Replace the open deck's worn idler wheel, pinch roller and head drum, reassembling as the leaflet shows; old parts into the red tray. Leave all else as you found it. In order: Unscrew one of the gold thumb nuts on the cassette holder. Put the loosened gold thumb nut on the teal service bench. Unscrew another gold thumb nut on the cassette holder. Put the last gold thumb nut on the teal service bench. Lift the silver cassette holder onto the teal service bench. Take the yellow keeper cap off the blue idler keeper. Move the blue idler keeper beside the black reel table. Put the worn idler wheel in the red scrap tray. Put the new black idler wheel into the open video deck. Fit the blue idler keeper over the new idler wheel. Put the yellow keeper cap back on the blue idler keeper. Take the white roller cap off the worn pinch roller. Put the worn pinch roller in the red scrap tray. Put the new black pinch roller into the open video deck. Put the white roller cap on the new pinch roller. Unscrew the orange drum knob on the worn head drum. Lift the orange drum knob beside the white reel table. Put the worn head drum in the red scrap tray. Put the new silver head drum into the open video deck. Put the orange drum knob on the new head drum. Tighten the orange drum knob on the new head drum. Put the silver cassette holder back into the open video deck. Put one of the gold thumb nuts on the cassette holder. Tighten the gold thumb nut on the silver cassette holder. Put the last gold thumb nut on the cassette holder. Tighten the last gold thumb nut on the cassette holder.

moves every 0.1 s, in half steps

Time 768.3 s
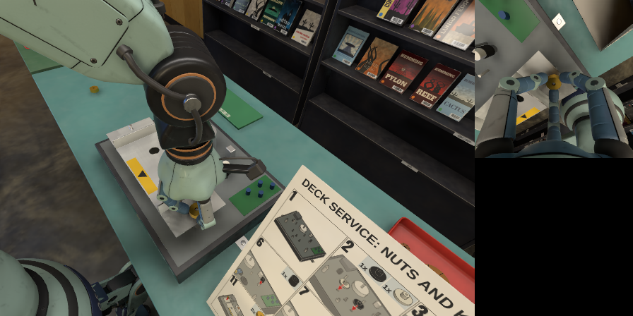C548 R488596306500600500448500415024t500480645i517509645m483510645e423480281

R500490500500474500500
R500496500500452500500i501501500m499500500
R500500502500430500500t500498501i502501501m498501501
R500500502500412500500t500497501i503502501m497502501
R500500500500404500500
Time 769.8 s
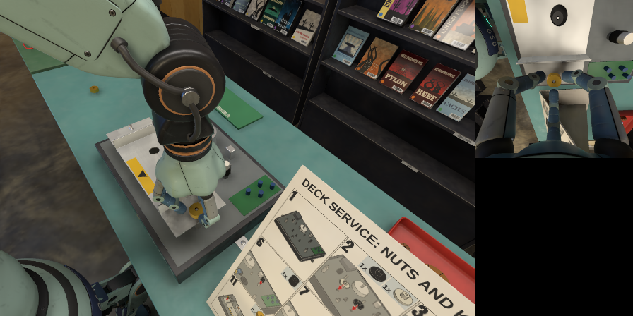C548 R488594306500600501598500520031t500476646i520511646m479512647e422480281

R502502500498438500500
R502508500500466500500
R500512500500488500500
R500508500
hold
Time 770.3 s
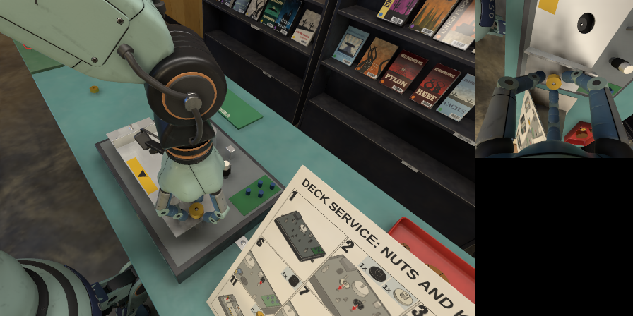C548 R488596306500600500588500548031t500476646i520512646m479512647e424480281

Ri501500501
Rt500501500m501500500
Rt500504499i496498499m505497498
Rt500507497i492495496m509495496
Rt500509497i489493495m512493495
hold
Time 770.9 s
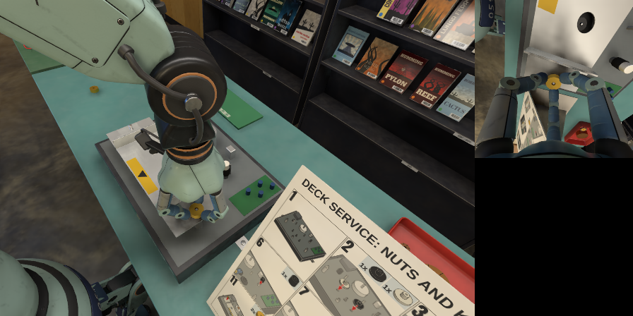C548 R488596306500600500588500548021t500481645i516509645m484509645e424480282

Ri493496497
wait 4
R500500500500524500500
R500500500500552500500
R498500500500574500500t500504498i494497497m506497497
R498500500500588500500t500503498i496498498m504497498
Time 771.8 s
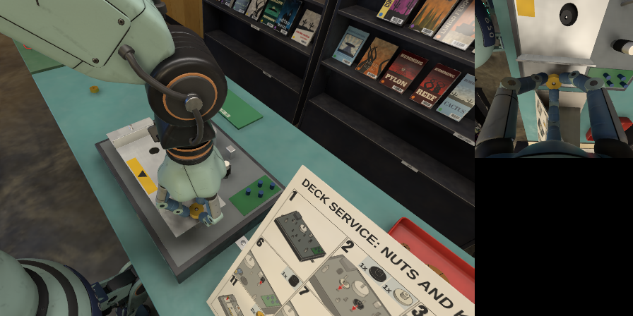C548 R488596306500600500599500516021t500481645i516509645m485509645e424480282

R500500500502594500500t500504499i495498498m505496498
R500500502502596500500t500505498i493497497m506495497
R500500502500596500500t500506498i492497497m507495497
R500500502500598500500m508495496
R500500502500596500500
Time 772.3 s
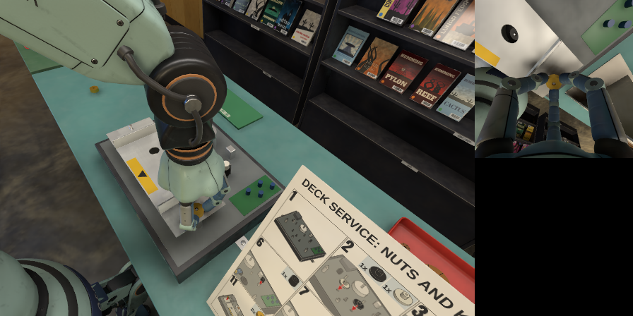C548 R488596306500600500574500433021t500481645i515509645m484509645e424480281

R500500502500596500500i493496497
R500500502500596500500m508494496
R500500500500596500500
R500500500500598500500
R500500502500596500500
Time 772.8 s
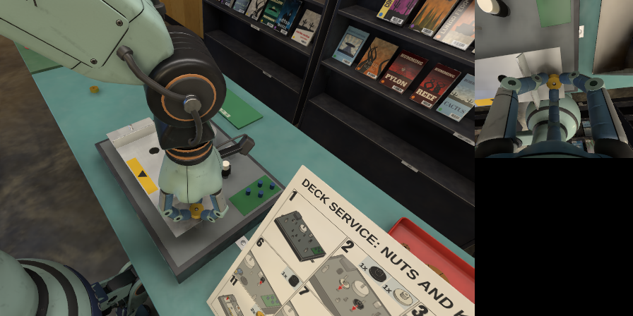C548 R488596306500600500493500400021t500481645i516509645m485509645e424480281

R500500502500580500500
R500500500500562500500
R500500500500534500500
Rt500504498i494497497m506495497
Rt500502499i495498498m504496498
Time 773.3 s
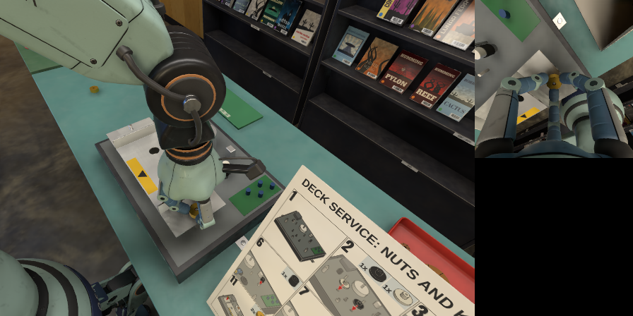C548 R488596306500600500448500414021t500481645i516509645m485509645e424480281

R500500502500500500500
hold
Rt500503499
Ri495498498m504497498
Rt500501499i498499499m501499499
Rt500499500i501501500m499500500
R500500500t500497500i502501500m498501500
Rt500498500
hold
R500498500
R500492500t500499501i501501501m498501501
R500488500500496500500t500498501i502501501m497501501
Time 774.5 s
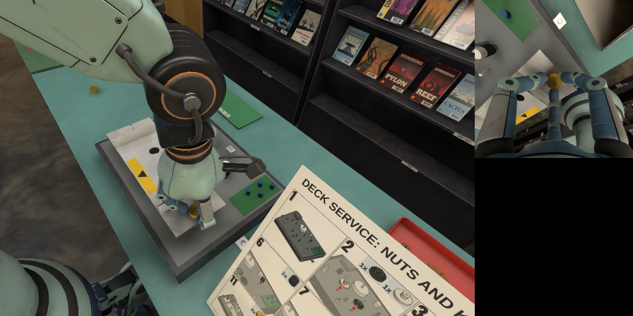C548 R488595307500600500448500414026t500478646i518511646m482510646e423480281

R500492500500476500500
R500498500500452500500
R500500500500428500500m499501500
R500500498500412500500t500499500
R500500498500404500500
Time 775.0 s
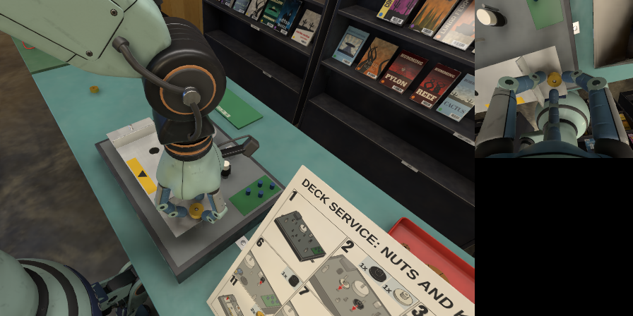C548 R488594306500600500497500400031t500477646i520512646m480512646e423480281

R500500500500404500500
R500500500500402500500i501500500
R500500500500406500500
R500500500500404500500
R500500500500404500500
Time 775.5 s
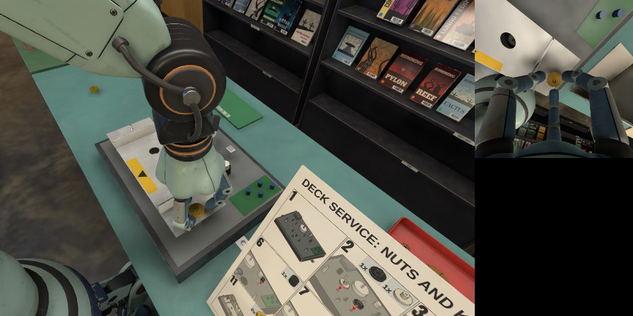C548 R488594306500600500577500436032t500476646i521512646m480512646e423480281

R500500500500404500500
R500502500500402500500
R500502502500404500500
R500500502500406500500
R500498500500420500500
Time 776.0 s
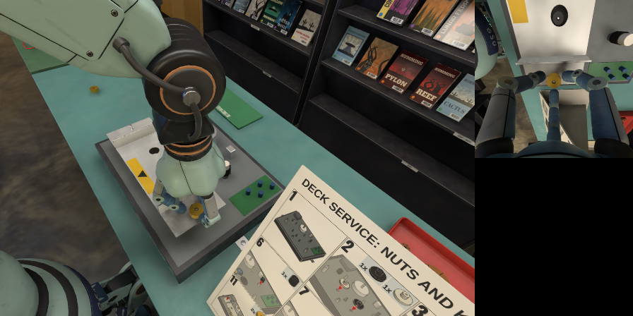C548 R488595307500600500598500521032t500476646i521512646m480512646e423480281

R500500498500438500500
R500508500500466500500
R500514500
R500510500500498500500
hold
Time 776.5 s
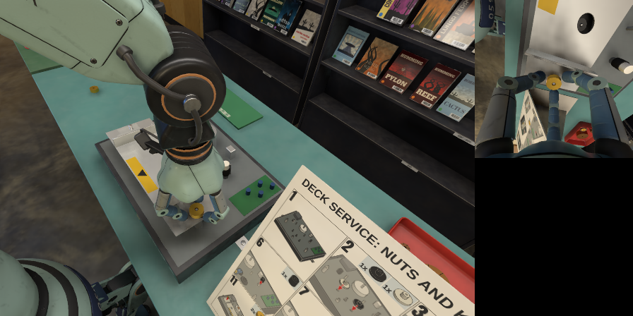C548 R488596306500600500588500548031t500476646i520512646m480512646e424480281

R498500500
Rt500501500
Rt500503499i497497499m504497499
Rt500506498i493495497m508495497
Rt500508497i490493495m511494495
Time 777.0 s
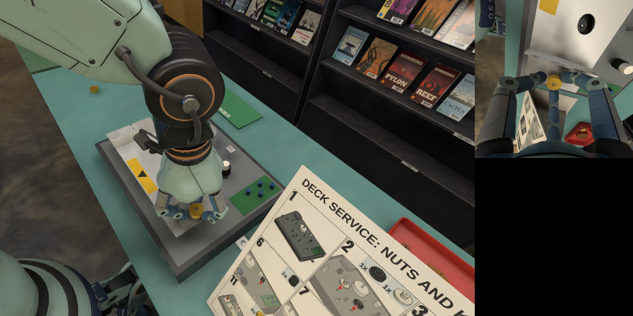C548 R487596306500600500588500548025t500479645i517510645m482510646e424480281

Ri492495496m509495496
Rt500505499i492496497m509495496
Rt500503499i494497498m507496497
Rt500501500i496498499m505497498
hold
Rm506497498
hold
Rt500502499
Ri495497498
hold
Rm507496497
R500500500500504500500
R500500500500524500500
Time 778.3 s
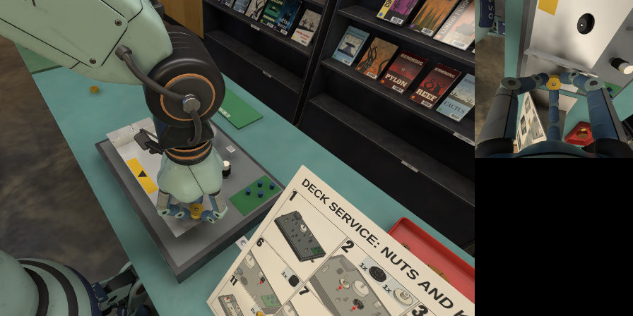C548 R488596306500600500588500547021t500482645i516509645m483510646e424480281

R500500500500548500500
R500500500500572500500i494498497m506496497
R500500500500590500500
R498500500500596500500t500503499i493498497
R498500500500596500500t500504498i492497496m507495496
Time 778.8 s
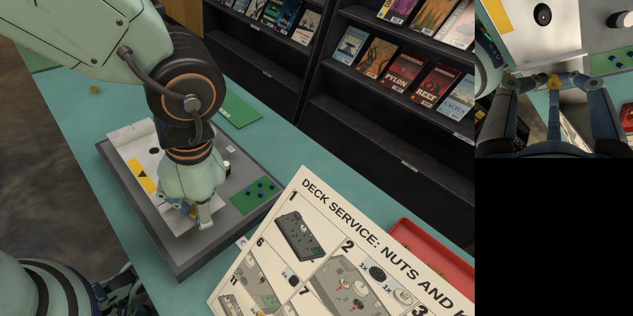C548 R488596306500600500598500481021t500482645i516509645m484510646e424480281

R500500500500598500500i491497496m508494496
R500500500500596500500
R498500500500594500500
R498500500500596500500
R498498500500596500500m507494496
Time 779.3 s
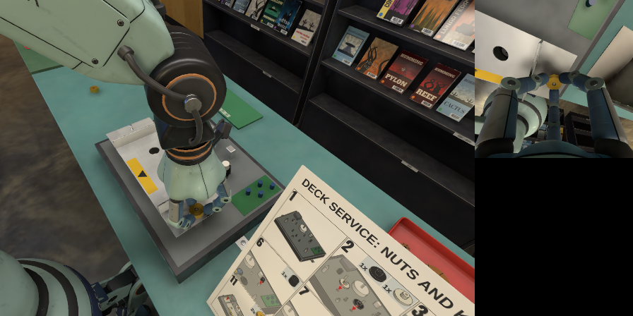C548 R488596306500600500546500411021t500482645i516509645m484510645e424480281

R498498500500598500500
R498500500500598500500
R498500500500594500500
R498500500500582500500i490498496
R498500500500562500500
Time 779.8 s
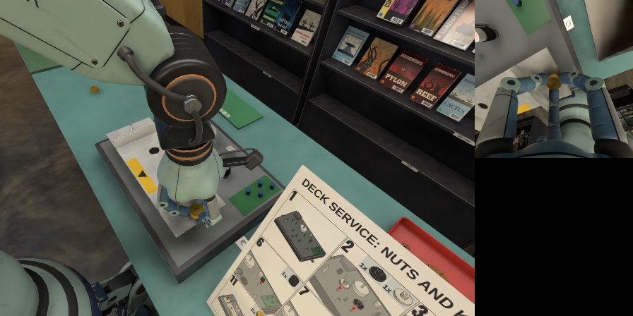C548 R488596306500600500462500408021t500482645i516508645m484509645e424480281

R498500500500534500500m506495497
R498498500500512500500
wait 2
Rt500504499i493498498m505496498
Rt500501499i498499499m502499499
Rt500499500i501500500m499501500
R500494500t500499500i501501500
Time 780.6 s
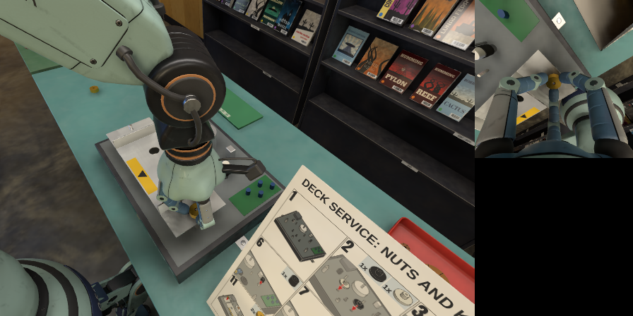C548 R488596306500600500448500415023t500480645i517509645m483509645e424480281

R500488500500496500500
R500490500500476500500
R500496500500450500500i501500500m499501500
R500500502500428500500t500498501i502501501m498501501
R500500502500412500500t500497501i503502501m497502501
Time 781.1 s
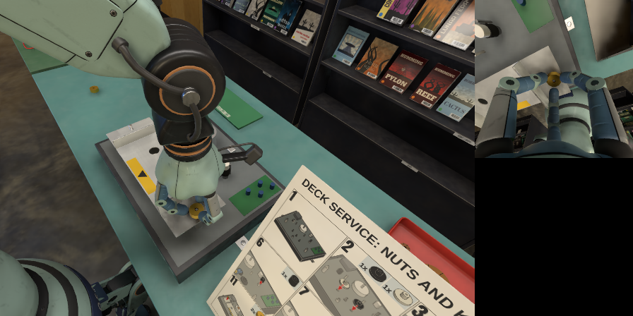C548 R487595306500600500479500402025t500480645i518510645m482510645e423480281

R500500500500406500500t500497501
R500500498500404500500
R500500498500404500500
R500500500500402500500
R502500500500404500500m499500500
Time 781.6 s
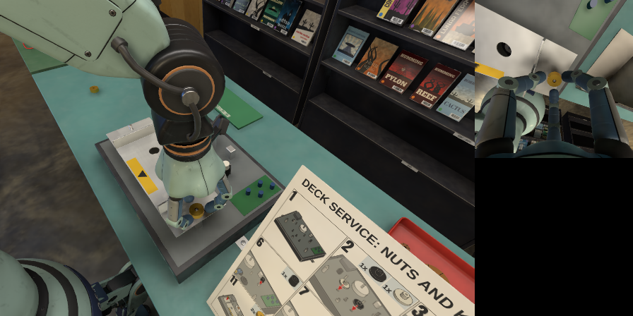C548 R487595306500600500564500423030t500477646i520511646m480512646e422480281

R502500500500404500500
R500500500500402500500
R500500500500404500500
R500500500500404500500
R500500502500408502500
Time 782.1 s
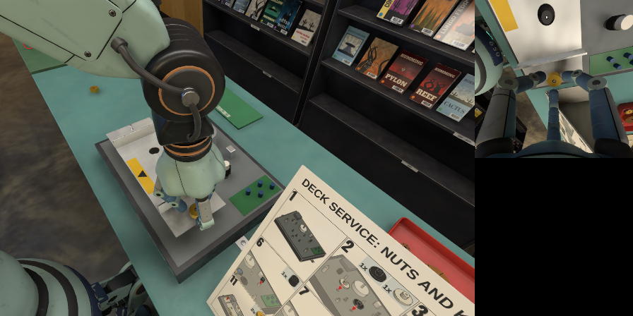C548 R488595306500600500600500503031t500477646i520511646m479512646e422480281

R500500502500418502500
R500502500500438500500
R500508498500466500500
R500512498
hold
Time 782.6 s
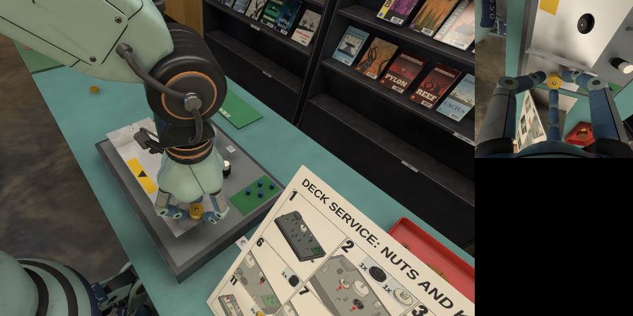C548 R488596306499600500588500548031t500477646i520511646m479512646e424480282

R500502500
hold
Rt500503499i496498498m504498498
Rt500506498i492495497m508495497
Rt500508497i490494495m510494495
Rm508496497
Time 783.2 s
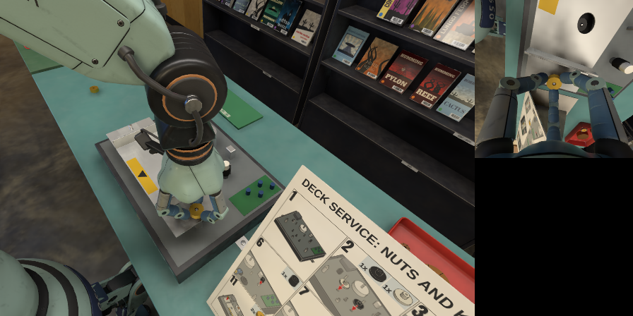C548 R488596306499600500588500548022t500481645i517510645m484509644e424480282

R500500500t500503499i493496497m506497498
Rt500501500i495497499m504498499
hold
hold
Rt500502499
Rt500503499i494497497m505498498
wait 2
R500500500500524500500i493497497m506497498
R500502500500550500500
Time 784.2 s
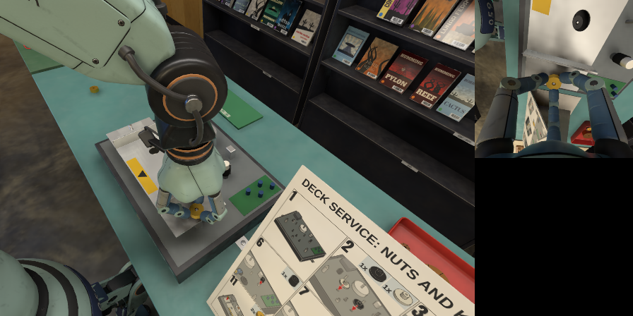C548 R488596306499600500593500536021t500482645i516509645m484509645e424480282

R500500500500572500500t500503499
R500500500500588500500
R500500500500594500500t500504498i492497496m507496496
R498500500500598500500i491496496
R498500500500598500500
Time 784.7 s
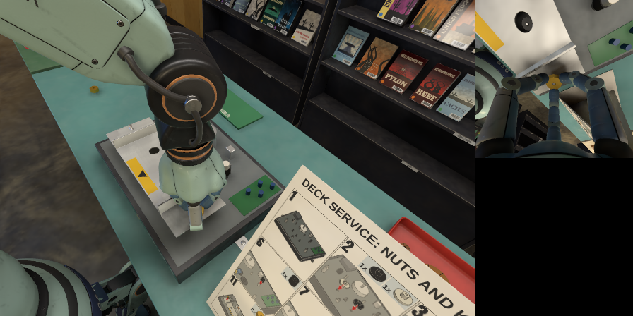C548 R488596306500600500589500455021t500482645i516509645m484509645e424480282

R500500500500596500500m507495497
R500500500500596500500
R498498500500596500500i491497496
R498500500500596500500
R500500500500596500500
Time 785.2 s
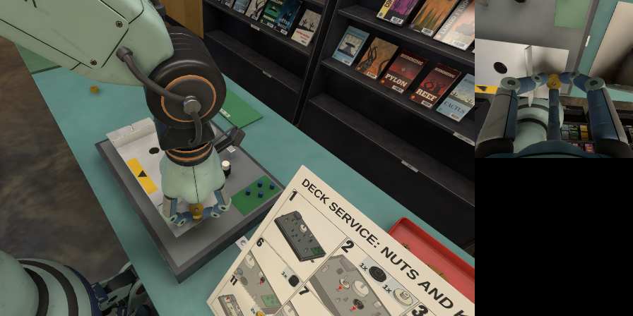C548 R488596306500600501520501402021t500482645i516509645m485509645e424480281

R498500500500596500500
R498500502498594500500
R500500502498578500500
R500500500500562500500m506495497
R500498500500536500500
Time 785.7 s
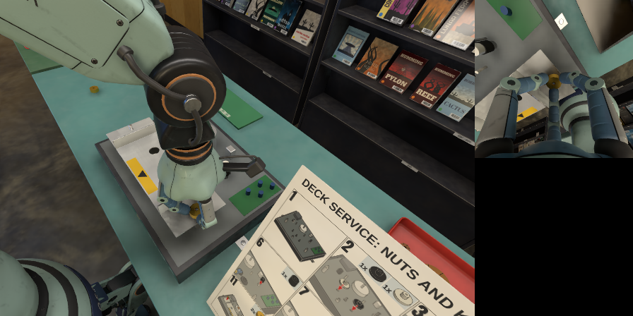C548 R488596306500600500450500414021t500481645i516509645m484509645e424480281

Rt500503499i492498497m504496497
Rt500502500i494499498m503498498
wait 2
Rm504497498
Rt500501499i497499499m502498499
Rt500499500i500499500m500499500
Rt500498500i502501500m498501500
hold
R498496500
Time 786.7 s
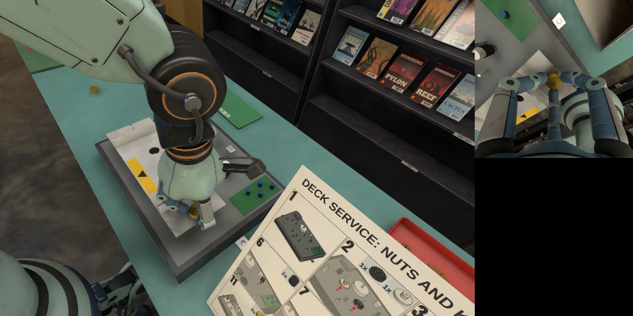C548 R488596306500600500448500414025t500479645i518510646m482510645e424480281

R498490500
R500490500500488500500
R502496500500464500500t500499500i501501500
R502500500500438500500t500498501m498501501
R500500500500418500500t500498501i502501501m498502501
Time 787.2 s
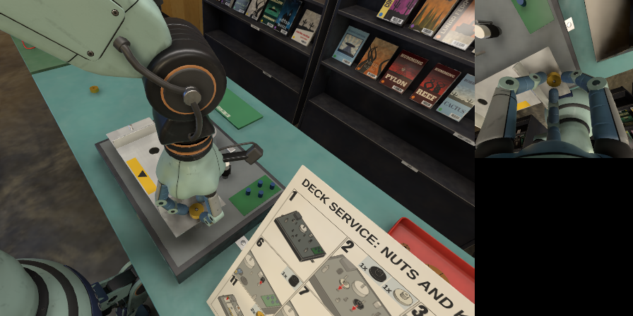C548 R488595306500600500479500402028t500478646i519511646m481510645e423480281

R500500500500408500500t500498501
R500500500500404500500
R500502500500404500500
R500500500500402500500t500499500m499500501
R500500500500402500500
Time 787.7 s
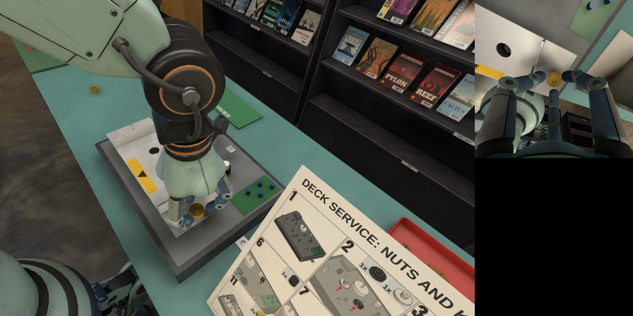C548 R488595306500600500564500423031t500476646i520512647m480512646e423480281

R500500500500404502500
R500500500500404502500
R500500500500404500500
R500500500500404500500
R500500500500404500500
